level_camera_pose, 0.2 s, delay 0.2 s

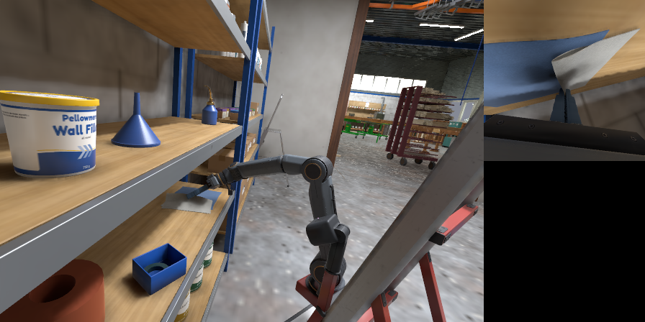R -214 498 1111, -83 53 -18, -5 -39 -92, 2. Camera 533, 3 25 97, 99 -11 0
R446624528417553482495461408002

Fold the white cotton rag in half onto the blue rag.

R447625531417549474496448415000
